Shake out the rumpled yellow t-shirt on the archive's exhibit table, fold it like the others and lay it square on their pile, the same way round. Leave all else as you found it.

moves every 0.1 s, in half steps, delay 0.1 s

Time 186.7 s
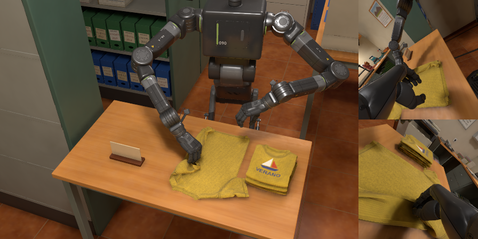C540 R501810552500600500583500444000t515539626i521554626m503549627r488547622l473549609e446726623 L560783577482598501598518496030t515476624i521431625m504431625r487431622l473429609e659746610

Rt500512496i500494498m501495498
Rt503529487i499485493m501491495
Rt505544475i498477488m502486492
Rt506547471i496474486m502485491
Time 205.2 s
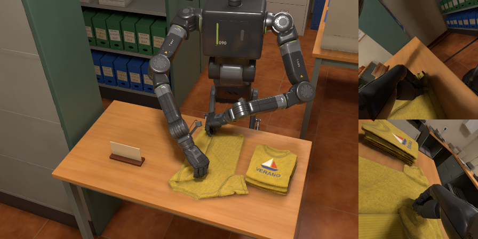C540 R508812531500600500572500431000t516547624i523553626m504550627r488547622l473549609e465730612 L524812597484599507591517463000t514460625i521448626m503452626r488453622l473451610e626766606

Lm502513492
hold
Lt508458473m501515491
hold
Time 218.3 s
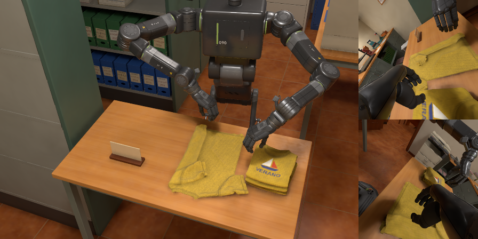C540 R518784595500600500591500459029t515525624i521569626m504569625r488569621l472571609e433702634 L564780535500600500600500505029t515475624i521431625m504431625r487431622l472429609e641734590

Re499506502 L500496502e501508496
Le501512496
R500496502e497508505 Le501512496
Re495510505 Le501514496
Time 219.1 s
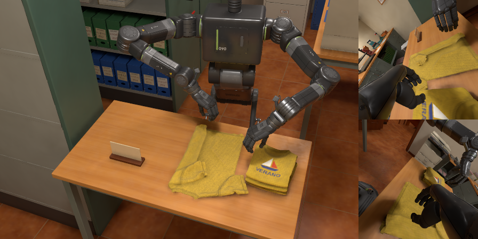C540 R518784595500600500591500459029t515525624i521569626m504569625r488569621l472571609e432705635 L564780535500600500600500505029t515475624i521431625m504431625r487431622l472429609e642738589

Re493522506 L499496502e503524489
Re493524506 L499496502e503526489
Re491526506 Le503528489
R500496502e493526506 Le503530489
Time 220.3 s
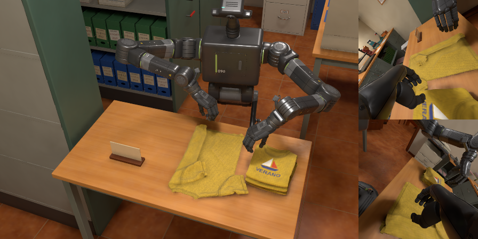C540 R518784595500600500591500459029t515525624i521569626m504569625r488569621l472571609e428721638 L564779535500600500600500505029t515475624i521431625m504431625r487431622l472429609e643756581

Re493536498 Le499534480
Re493538498 L500498502e497536478
Re495540495 Le497536478
Re495536495 Le495532479
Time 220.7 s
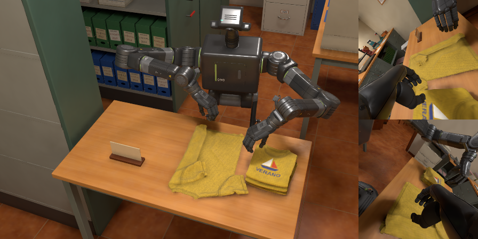C540 R518784595500600500591500459029t515525624i521569626m504569625r488569621l472571609e426730637 L564779535500600500600500505029t515475624i521431625m504431625r487431622l472429609e643764576

Re497532495 L500498502e495528481
R500500502e497528495 Le496524483
Re497526495 Le494522485
R500500502e497524495 Le495520487
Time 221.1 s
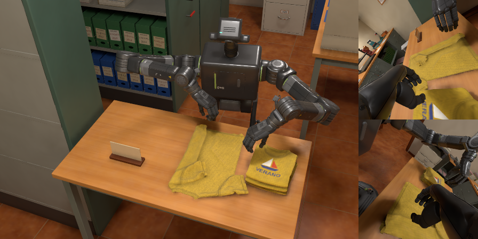C540 R518784594500600500591500459029t515525624i521569626m504569625r488569621l472571609e425734637 L564779535500600500600500505029t515475624i521431625m504431625r487431622l472429609e643768574

Re499520494 L499500502e495518489
Re499518494 Le495516489
L500500502
R500502502
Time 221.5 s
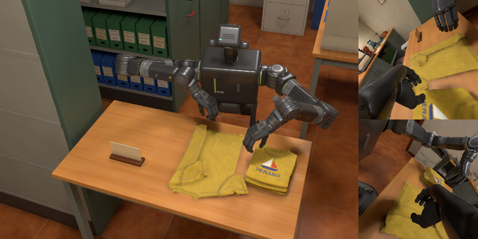C540 R518784595500600500591500459029t515525624i521569626m504569625r488569621l472571609e425738636 L564779535500600500600500505029t515475624i521431625m504431625r487431622l472429609e642771571

R500500502e499508496 Le497506497
Re499508496
hold
hold
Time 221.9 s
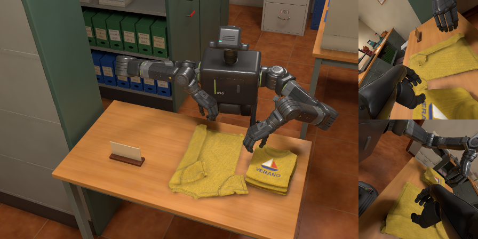C540 R518784595500600500591500459029t515525624i521569626m504569625r488569621l472571609e425739635 L564779535500600500600500505029t515475624i521431625m504431625r487431622l472429609e642772571

hold
hold
R514500499500498500500 L495500489
R529502493 L487502472500502500500
R551504488500496500500 L480504453500506500500
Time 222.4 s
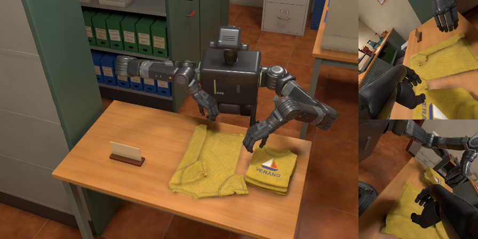C540 R520785594500600500591500460029t515525624i521569626m504569625r488569621l472571609e427738633 L563779534500600500600500505029t515475624i521431625m504431625r487431622l472429609e640772570

R564508484500494500500 L476508442500508500500
R574514482500492498500e558478432 L472510437500508500500
R578520481501492498500e562478433 L473514439500508500500
R576524482500492498500 L474518445500510500500
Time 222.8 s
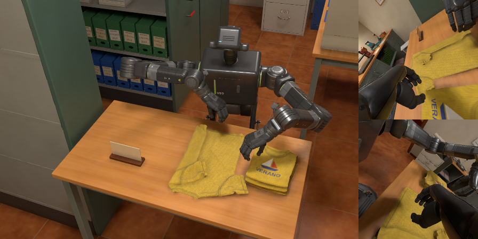C540 R530786591500600500593500463029t515525624i521569626m504569625r488569621l472571609e434735624 L559781524500600501600500500029t515475624i521431625m504431625r487431622l472429609e632771566

R576526482500492500500 L475522448498510500500
R574528482500494500500 L479528456498508500500
R570532483500494498500 L481534463
R564538484e562504452 L485544471
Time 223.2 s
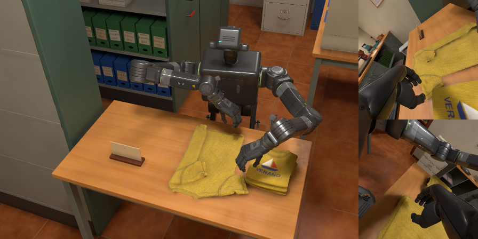C540 R547792587499600501595501468029t515525624i521569626m504569625r488569621l472571609e450733608 L554786512500600501600500494029t515475624i521431625m504431625r487431622l472429609e619770563

R556540486e560500461 L486550477
R545536489e548504468 L490548484
R531526492e534506477 L494536491
R516514496e519506487 L496518499
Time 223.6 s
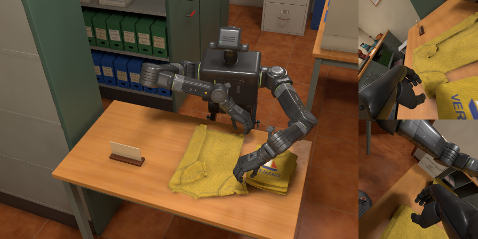C540 R557799584500600501595500469029t515525624i521569626m504569625r488569621l472571609e458733603 L552795508500600501600500493029t515475624i521431625m504431625r487431622l472429609e617773562

R504504501e505504495 L499506502500502500500
hold
L499496502
hold
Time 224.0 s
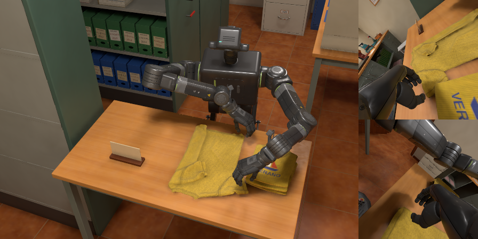C540 R559801583500600500595500469029t515525624i521569626m504569625r488569621l472571609e460733602 L552797507500600501600500493029t515475624i521431625m504431625r487431622l472429609e616774562

hold
hold
R499500502
hold
hold
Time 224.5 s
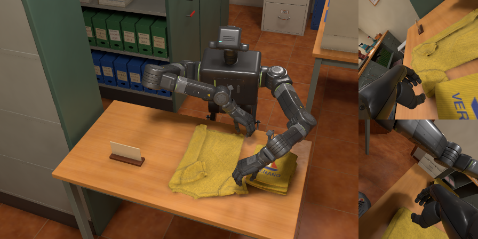C540 R559801583501600500595500469029t515525624i521569626m504569625r488569621l472571609e460733602 L552798507500600501600500493029t515475624i521431625m504431625r487431622l472429609e616774562

R499498502
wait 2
Le504490499
Le510478500
L499496502e513468503
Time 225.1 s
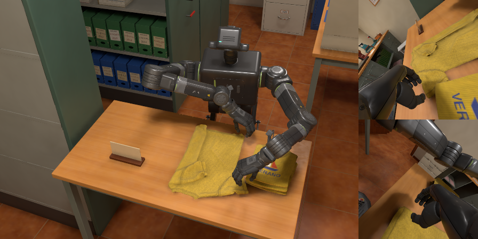C540 R558801583501600500595500469029t515525624i521569626m504569625r488569621l472571609e460733602 L551798507500600500600500493029t515475624i521431625m504431625r487431622l472429609e616773562

Le509464502
Le507464502
Le507468502
Le505468503
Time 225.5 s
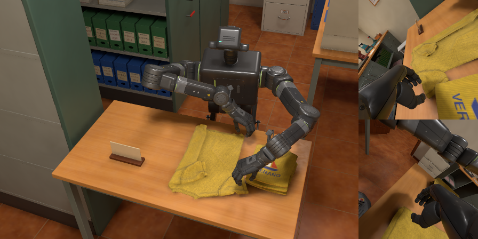C540 R558801583500600500595500469029t515525624i521569626m504569625r488569621l472571609e460733602 L551797508500600501600500492029t515475624i521431625m504431625r487431622l472429609e619767563

hold
Le501484504
hold
hold
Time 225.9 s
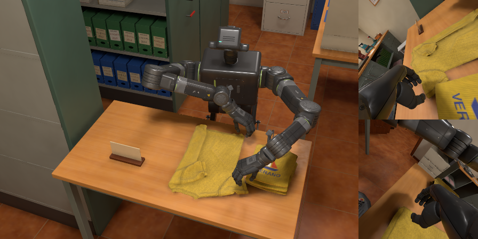C540 R558801583501600500595500469029t515525624i521569626m504569625r488569621l472571609e460733602 L551797507500600501600500493029t515475624i521431625m504431625r487431622l472429609e620762563

hold
R501510504i500499500r500499500l500499500 L500516502m500501500
R501522506m500499500 L500532500
R503530505 L500544500
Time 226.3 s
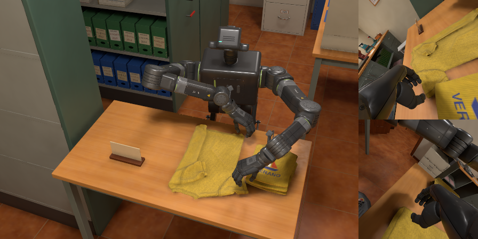C540 R559803584500600500595500469028t515525624i521568626m504569625r488569621l472570609e460734601 L552800507500600501600500493029t515475624i521431625m504432625r487431622l472429609e621763563

R503530505 L500542498
R503530505 L502542500
R503528505 L502538500
R501518504e511502495 L500524502
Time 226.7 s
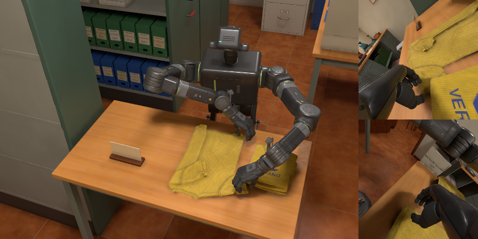C540 R559809584500600500595500469028t515525624i521568626m504568625r488568621l472570609e462736599 L552808507500600501600500493029t515475624i521431625m504432625r487431622l472429609e621767563

Re504498499
L499500502
hold
hold
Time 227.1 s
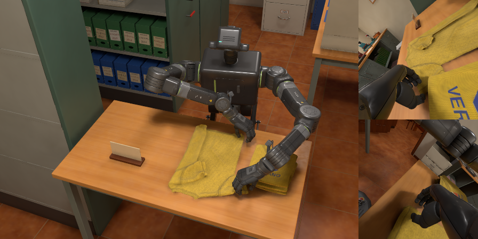C540 R560810584500600500595500469028t515525624i521568626m504568625r488568621l472570609e463736599 L552810507500600500600500493029t515475624i521431625m504432625r487431622l472429609e621768563

R499500502
R500502502 L500500502
R500504502 L499504502
R500506502 L499506502
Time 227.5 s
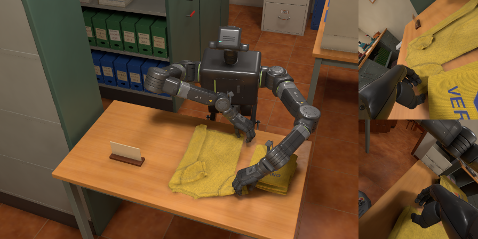C540 R560811584500600500595500469028t515525624i521568626m504568625r488568621l472570609e463736599 L552811506500600500600500493029t515475624i521431625m504432625r487431622l472429609e621769563

R499506502 L499504502
R499506502 L500504502
R499506502 L500504502
R499506502 L499506504
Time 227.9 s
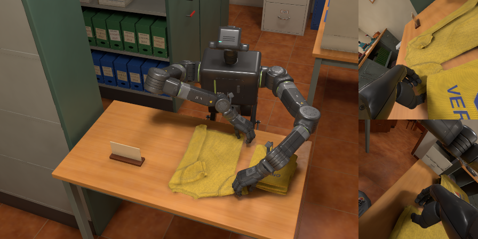C540 R560812584500600500595500469028t515525624i521568626m504568625r488568621l472570609e463736598 L552812506500600501600500493029t515475624i521431625m504432625r487431622l472429609e621769563

R499506502 L499504502
R500504502 L499504502
R500504502 L499504502
R499506502 L499506502
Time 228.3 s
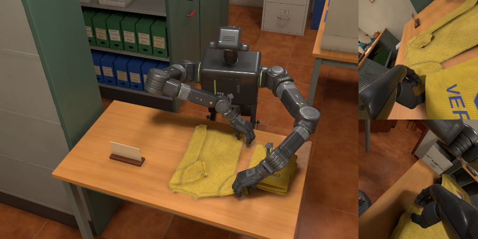C540 R560814584500600500595500469028t515525624i521568626m504568625r488568621l472570609e463737598 L552814506500600501600500493029t515475624i521431625m504432625r487431622l472429609e621770563

R499506502t500501500 L500506502
R499498502 L499498502
Rt500501500
Lm500499501
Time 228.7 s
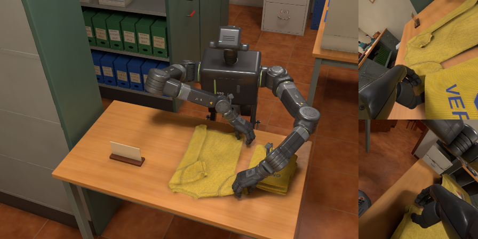C540 R560814584500600500595500469027t515526624i521568626m504568625r488568621l472570609e463737598 L552814507500600500600500493028t515475624i521432625m504432625r487431622l472429609e621771563

Li501500500
hold
L500498502
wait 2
R499500502 L500500502
R499502502
L500502502i499500500
R500502502
Rt500500501 L500504502
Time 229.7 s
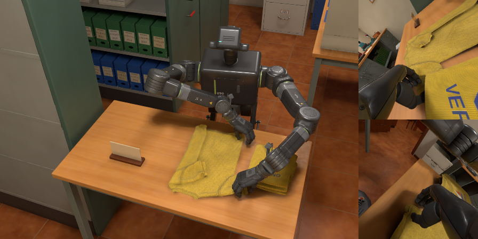C540 R560814584500600500595500469027t515526625i521568626m504568625r488568621l472570609e463738598 L552814507499600500600501493028t515475624i521432625m504432625r487431622l472429609e621771563

R500504502
Li500499500
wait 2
R499504502t500507500i500495500m500495500r500495500l500495500 L499504502t500495500i500504500m500505500r500505500l500505500
R497502503 L497504503
R495502503t500507499i500494500m500495500r500495500l500495500 L497504503i500504500m500505500r500505500l500505500
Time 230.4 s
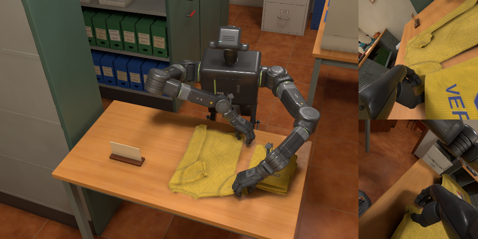C540 R559814585500600500595500469021t514528625i521564626m504565625r488565621l472567609e463737598 L551814507499600500600501493022t515472624i521434625m504435625r487434622l472433609e621771563

R494502501t501508499i500494500m500495500r500495500l500495500 L497504503t500496500i500504500m500504500r500505500l500505500
R495502503t501507499i500494500m500495500r500495500l500495500 L497502503i500504500m500504500r500505500l500505500
R497502503i500494500m500495500r500495500l500495500 L496502501t500496500i500504500m500504500r500505500l500505500
R497502503t500505500i500494500m500495500r500495500l500495500 L496504501t500496500i500504500m500504500r500505500l501505500
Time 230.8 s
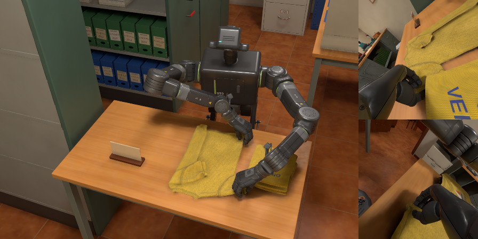C540 R558814585500600500595500469008t515535624i521558626m504559625r488559621l472561609e462738598 L550814507499600500600501493014t515468624i521438625m504440625r487440622l472438609e621771563

R495502503i500494500m500495500r500495500l500495500 Lt500496500i500504500m500504500r500505500l501505500
R495502503t500505500i500493499m500495500r500495500l501495500 L497504503t500496500i500504500m500504500r500505500l500505500
R494502501t500506500i500493499m500494500r500495500l501495500 L497504503t500496500i500504500m500504500r500505500l500505500
Rt501506500m500494500r500495500l500495500 L497504503t500496500i500504500m500504500r500505500l500505500
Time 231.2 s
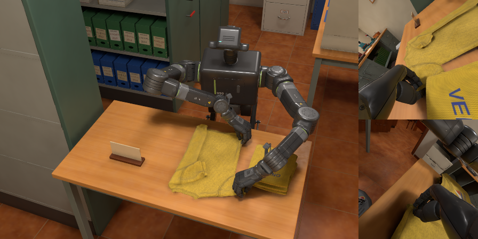C540 R558814585501600500595500469000t515539625i522552626m504554626r488553622l473555609e461738599 L550814507499600500600501493005t515463624i521443625m504445625r487446622l472445609e620771563

R497504503t500506499i499494498m500494499r500495500l500495500 Lt500495500i500504500m500504500r500505500l500505500
R499504502t501511496i499493497m501496498r500496500l500496500 Lt500495500i500505500m500504500r500505500l500505500
Rt503528487i498483493m501492495 Lt500495500i500505500m500504500r500504500
Rt506542476i497475488m501488493 L500504502t500493499i500506499m500505500
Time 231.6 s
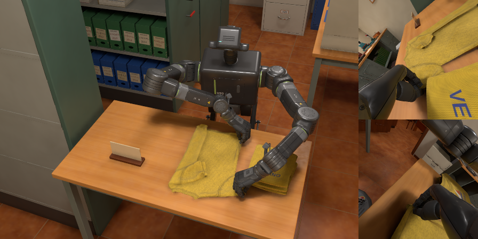C540 R557814585501600500595500469000t514541625i520552626m504551626r488548622l472549609e461738599 L549814507499600500600501493000t515461625i521446626m504448625r487452622l472451609e620771563

Rt508545471i498472485m501487492 Lt500492499i500501499m500505500
Rt509545472i501472486 Lt501480493i499511496m501505498
Ri498472485m502491495 Lt504464481i498520491m501509494
Lt506453470i498528486m501513492
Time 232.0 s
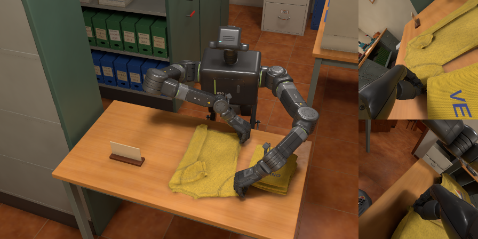C540 R557814585501600500595500469000t514546623i522551626m505547624r488547622l472549609e461738599 L549814507500600500600501493000t516460626i521446626m504450626r487453622l472451609e620771563

hold
hold
Rt506539474
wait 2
R499498502 L499498502
R499496502 L497488503500500498500
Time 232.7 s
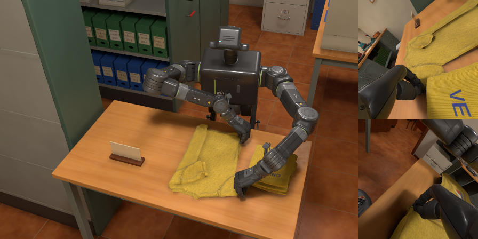C540 R557814585501600500595499469000t516546623i522552626m507548625r488547622l472549609e461738599 L550814507500600500600500493000t516459625i521446626m506451625r487453622l472451609e620771563

R497490503500500498500 L495474505
R495484505497500497500 L491460506498502499500
R493480506497502495500 L488452509498504499500
R491482506499500494500 L484452510
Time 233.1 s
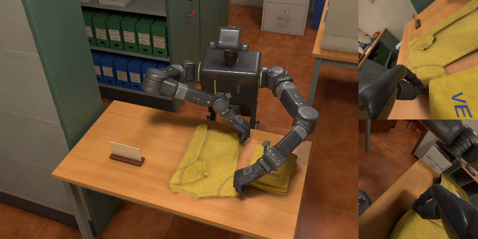C540 R557812585502600499595498469000t516547623i523552626m507548625r488547622l472549609e459737600 L549809507501600500600499492000t516459625i521446626m506451625r487453622l472451609e619768563

R491482504499500494500 L482454511500502498500
R489484505499500494500 L480456511500502498500
R487484507499500494500 L477456514500504498500
R486484510499500494500 L473458515
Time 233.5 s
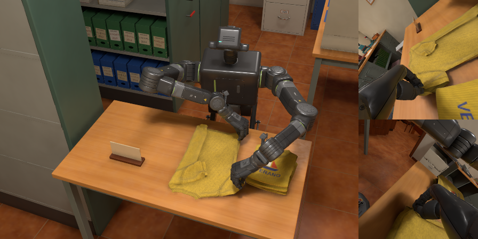C540 R556809586505600498595495469000t516547623i523552626m507548625r488547622l472549609e456737602 L546802508502600499600498491000t516459625i521446626m506451625r487453622l472451609e617765562

R485484508499500494500 L471460515500502498500
R485486508497500495500 L467464516500502498500e471474499
R485488508499500494500 L467468516
R487488507 L469472516500502500500
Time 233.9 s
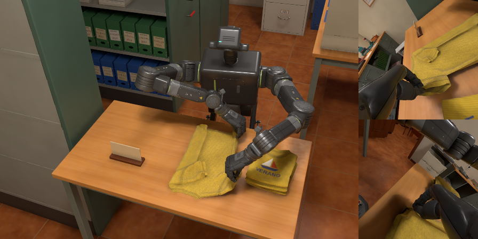C540 R553807587509600497595491469000t516547623i523552626m507548625r488547622l472549609e451737605 L540794511503600499599497489000t516459625i521446626m506451625r487453622l472451609e613760562

R489492507499500496500 L475478514500502500500
R491494506 L482486511
L489492507
hold
